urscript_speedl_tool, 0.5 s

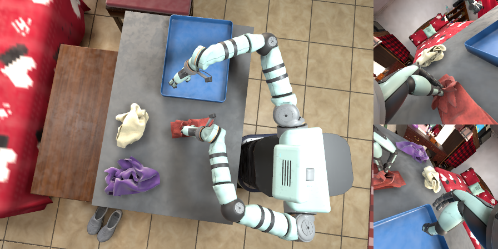R -28 1092 317, 0 100 1, -93 1 -38, 45, tips 13 11 104, 18 68 105, 4 68 105. L 0 1172 122, -8 98 20, 100 8 3, 0, tips 13 -34 106, 19 -43 106, 3 -41 106. Base. Camera 2034, 0 99 12, 100 0 0

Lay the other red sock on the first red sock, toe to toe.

speedl(in_tool([0.000, 0.000, 0.000, 0.00, 0.00, 0.00]), a=5) # right
rq_move(113) # right
set_thumb([0.000, 0.000, 0.000]) # right
set_index([0.000, 0.000, 0.000]) # right
set_middle([0.000, 0.000, 0.000]) # right
speedl(in_tool([-0.008, -0.023, 0.036, 0.01, 0.00, -0.02]), a=5) # left
rq_move(255) # left
set_thumb([0.000, 0.000, 0.000]) # left
set_index([0.000, 0.000, 0.000]) # left
set_middle([0.000, 0.000, 0.000]) # left
set_base([0.000, 0.000, 0.000])
